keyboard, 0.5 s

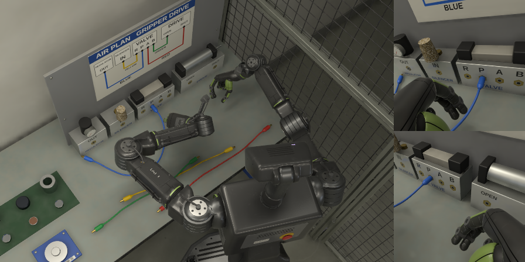R 202 1742 1113, -19 81 -56, -81 20 56, 30, tips 15 25 124, 24 70 125, 6 70 125, -10 40 66, -21 39 59. L 39 1731 985, 6 92 38, 98 3 -21, 30, tips 15 -24 124, 24 -69 125, 6 -69 125, -10 -40 66, -22 -39 59. Base. Camera 1856, 6 88 48, 100 -6 0

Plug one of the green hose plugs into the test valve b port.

L> d36 f13 s61 k3 e19 j5
